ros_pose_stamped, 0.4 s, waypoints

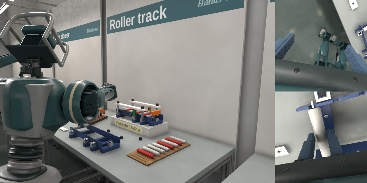R 480 88 60, 0 0 -100, -50 -87 0, 28. L 362 361 338, 0 -1 -100, 29 -96 1, 110. Base. Camera -658 -664 468, 95 29 -13, 29 -96 1
right_pose: {position: {x: 0.4798, y: 0.0877, z: 0.0601}, orientation: {x: -0.966, y: 0.258, z: 0.000, w: 0.002}}
right_gripper: {position: 0.0278}
left_pose: {position: {x: 0.3624, y: 0.3613, z: 0.3382}, orientation: {x: 0.989, y: 0.149, z: -0.001, w: 0.003}}
left_gripper: {position: 0.1100}
base: {forward: 0.0000, left: 0.0000, turn_left: 0.000}

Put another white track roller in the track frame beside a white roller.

right_pose: {position: {x: 0.4752, y: 0.0759, z: 0.1200}, orientation: {x: -0.962, y: 0.274, z: -0.002, w: 0.001}}
left_pose: {position: {x: 0.3623, y: 0.3613, z: 0.3382}, orientation: {x: 0.989, y: 0.149, z: -0.001, w: 0.003}}
base: {forward: -0.0001, left: -0.0001, turn_left: 0.000}
